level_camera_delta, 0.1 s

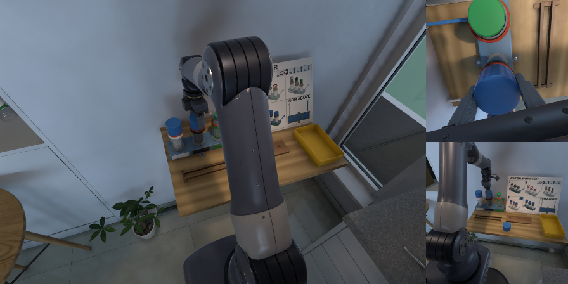R -62 561 582, 0 100 0, 48 0 -88, 58. Base. Head -17 50. Camera 719, 0 76 65, 100 0 0

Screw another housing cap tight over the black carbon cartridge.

R500501500500548500496 B500500500
